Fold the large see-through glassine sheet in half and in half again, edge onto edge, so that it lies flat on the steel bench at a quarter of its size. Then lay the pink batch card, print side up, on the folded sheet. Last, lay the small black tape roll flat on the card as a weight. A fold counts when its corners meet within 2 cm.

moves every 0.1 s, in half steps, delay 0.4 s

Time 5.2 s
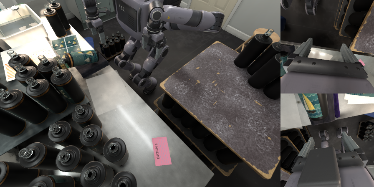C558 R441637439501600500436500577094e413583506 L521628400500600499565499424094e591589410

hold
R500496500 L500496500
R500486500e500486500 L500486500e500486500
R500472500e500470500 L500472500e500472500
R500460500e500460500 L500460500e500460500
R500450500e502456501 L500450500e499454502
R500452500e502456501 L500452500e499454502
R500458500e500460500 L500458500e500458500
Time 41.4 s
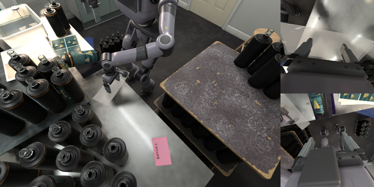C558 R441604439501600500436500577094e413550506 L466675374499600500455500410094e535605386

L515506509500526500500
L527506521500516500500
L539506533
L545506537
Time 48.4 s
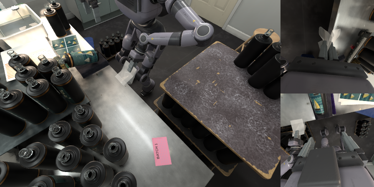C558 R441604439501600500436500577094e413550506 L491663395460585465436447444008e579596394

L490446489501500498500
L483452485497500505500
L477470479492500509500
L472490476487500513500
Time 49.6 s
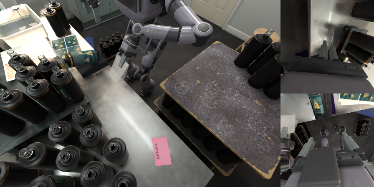C558 R441604439501600500436500577094e413550506 L479643384453578459442437448008e574593391

L443512451481500524500
L448512454482500522500
L461508464485500517500
L472506476491500511500
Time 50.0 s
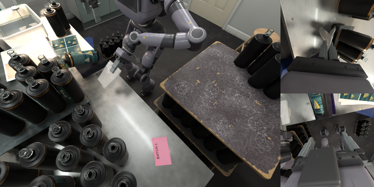C558 R441604439501600500436500577094e413550506 L467644374441561448454421460007e570598390

L485502486494498506500
hold
hold
hold
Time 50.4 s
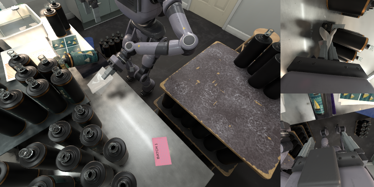C558 R441604439501600500436500577094e413550506 L457647365433546442465411470007e564606390

hold
L486504519e486504496
L473508537502502501500
L466512545
L471520543
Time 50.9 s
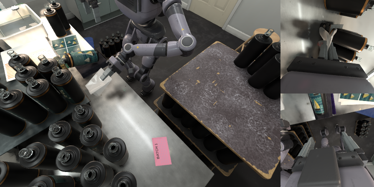C558 R441604439501600500436500577094e413550506 L456647364433544440467410471007e562608390

L487532532
L505544519
L512546514
L517542515501500498500
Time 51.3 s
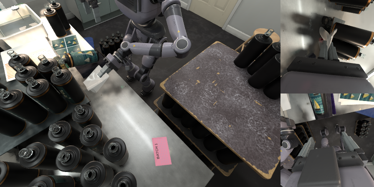C558 R441604439501600500436500577094e413550506 L450649372432544441467410471007e557611390

L518538516502500497500
L518538516505500496500
L518534516505500496500
L520530517503500495500
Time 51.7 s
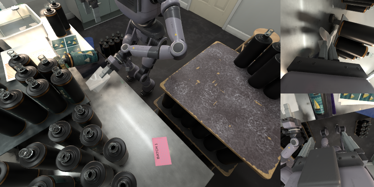C558 R441604439501600500436500577094e413550506 L451658376432544441467410471007e555616392

L520526517504500493500
L518522516506500494500
L511512509
hold
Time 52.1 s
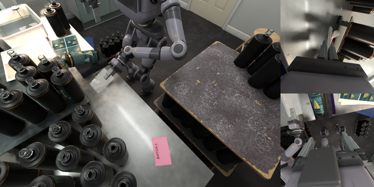C558 R441604439501600500436500577094e413550506 L455666380434548442464412468007e557619393

L500502500
hold
hold
L497496498499500497512
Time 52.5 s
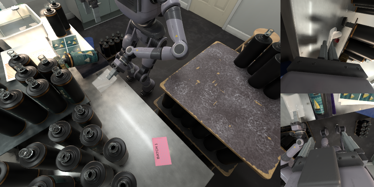C558 R441604439501600500436500577094e413550506 L458670383435551444462414466008e559619394

L493490496499500497525
L493488496
L494488494500500500528
L496490495
L496490495
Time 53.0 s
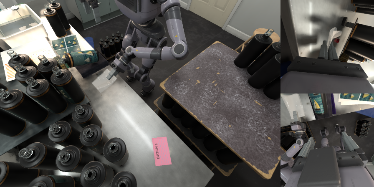C558 R441604439501600500436500577094e413550506 L458669382436552444461414466008e559619394

hold
L502498501
L517500515e510492499
L533500530e521490501
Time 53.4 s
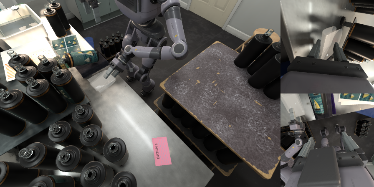C558 R441604439501600500436500577094e413550506 L457667381436552444461415466044e558618393

L541498537
L543498538
L537482532
L534462521500500500509
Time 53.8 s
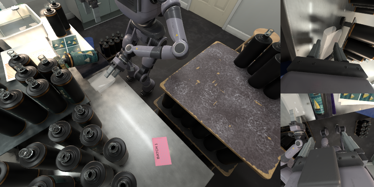C558 R441604439501600500436500577094e413550506 L459666383436552444461415466044e559617393

L538452491496500491500
L547452458495500481522
L555460433493502473500
L562468421491504469534
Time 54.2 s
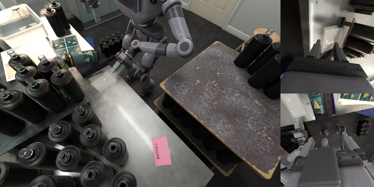C558 R441604439501600500436500577094e413550506 L468663391436552444461415466044e565615394

L565472416491504469500
L562474414491502469504
L558478409491502469500
L554482404492504471500
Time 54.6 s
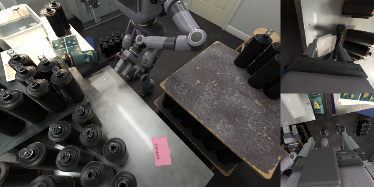C558 R441604439501600500436500577094e413550506 L479654381444559442447421470076e574602393

L550486402493504473500
L548488403492502474503
L548488403492502474500
L549488401492502471500
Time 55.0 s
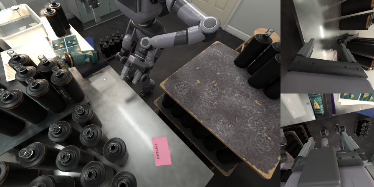C558 R441604439501600500436500577094e413550506 L492648361458567439429433477082e583590396

L549488401492502471500
L546488402492502474504
L546486402492504474500
L549486401491504473500
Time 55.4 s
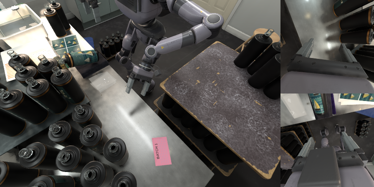C558 R441604439501600500436500577094e413550506 L503645339470571436417448481085e585586397

L549484401491502473500
L547484400492502471503
L547484400492502471500e452512475
L546484402491502473500e446512477
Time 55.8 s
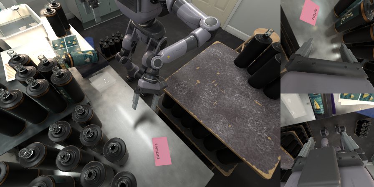C558 R441604439501600500436500577094e413550506 L514642317483572432408465485089e581589395

L544482405490504475500
L540488415491504476500
L530488432493502481500
L519490453494500487500
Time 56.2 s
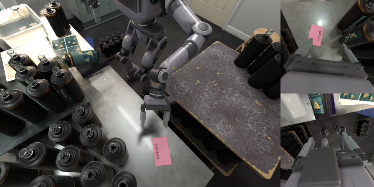C558 R441604439501600500436500577094e413550506 L525639295497570429402484488092e573593390

L509494477
L502498492498500496500
hold
hold
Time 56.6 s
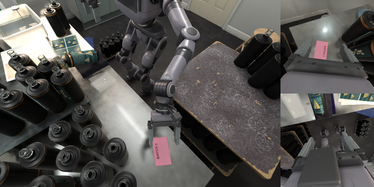C558 R441604439501600500436500577094e413550506 L533637279506567426400498491092e559595386

hold
R500508500e500508500 L499508502e500506500
R500522500e500522500 L500522500e500520500
R500536500e500536500 L500536500e500534500
R500546500e498542499 L500546500e500542500
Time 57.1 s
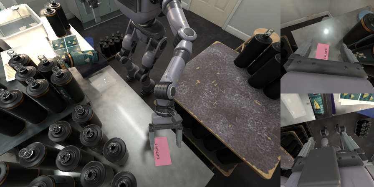C558 R441604439501600500436500577094e413550506 L534636277507565425400501491092e555596385

R500546500e498542499 L500546500e498542499
R498544499e500540500 L498544499e498540499
R500544500e500542500 L500544500e498542499
R500540500e500540500 L500540500e500542500
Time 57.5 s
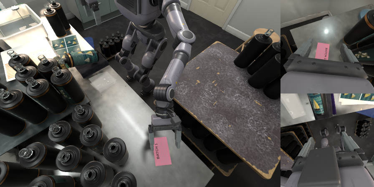C558 R441609439501600500436500577094e413555506 L534641277508565425400501490092e556600385

R500538500e500540500 L500538500e500540500
R500538500e500540500 L500538500e500540500
R500538500e500538500 L500538500e500538500
R500536500e500538500 L500536500e500536500
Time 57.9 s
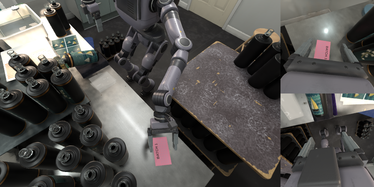C558 R441619439501600500436500577094e413564506 L534651277507565425400500491092e555609385

R500528500e502534501 L500528500e503534499
R500514500e503522502 L500514500e503524499
hold
R500500500
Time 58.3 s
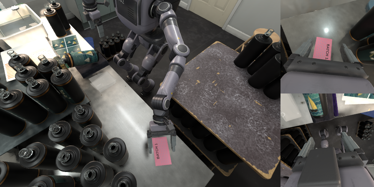C558 R441628439501600500436500577094e412573506 L534660277508565425400501491092e555618385

hold
hold
L508520502502498501500
L513536506503496502500
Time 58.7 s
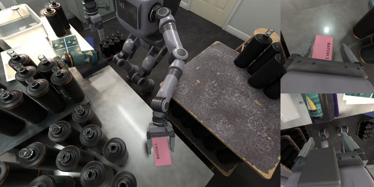C558 R441631439501600500436500577094e413578506 L533663277507565425400501491092e556623385

L511536505
L508528502502498501500
L504524500
L500518500
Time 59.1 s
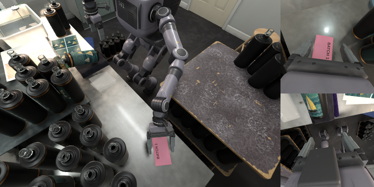C558 R441631439501600500436500577094e413578506 L534665277508566425401500490092e556623385

L499510502
hold
hold
L502506501503500499495
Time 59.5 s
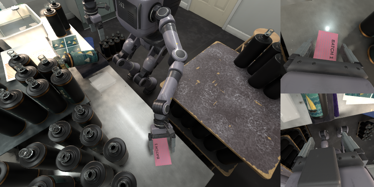C558 R441631439501600500436500577094e413578506 L536672278509567426401500488092e555626385

L502508501
hold
hold
L500508500502498501495
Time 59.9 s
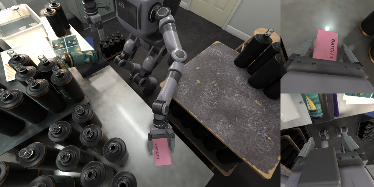C558 R441631439501600500436500577094e413578506 L536672278508566426401500488092e555626385

hold
L500508500502500501495
hold
L497508501500500500495
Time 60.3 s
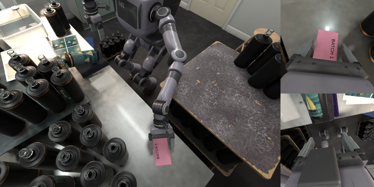C558 R441631439501600500436501577094e413578506 L536672278509567426401500489087e555626385

hold
L497508501502500501495
hold
hold
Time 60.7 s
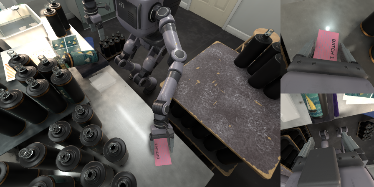C558 R441631439501600500436501577094e413578506 L536672278509567426401500488079e555626385

L498480499
L497452501
L496428507
L489422514
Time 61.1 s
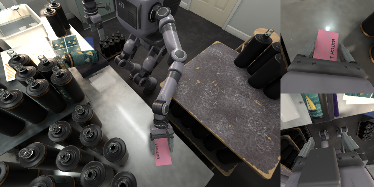C558 R441631439501600500436501577094e413578506 L536672278509567426401500488076e555626385

L479418527
L464418544500502500500
L450442563500510500500
L440472576500518500500
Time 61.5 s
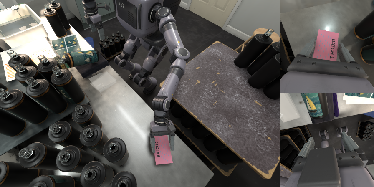C558 R441631439501600500436500577094e413578506 L535661279509567427401500488075e557623385

L435494584500524500500
L433502588502526501500
L432504589503526499500
L430504588501524498500
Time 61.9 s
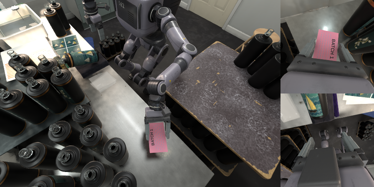C558 R441631439501600500436500577094e413578506 L526646290505567426400500493075e565618387

L430504588500524500500
L433502588502526501500
L433502588502526501500
L432502589502526501500e495496497
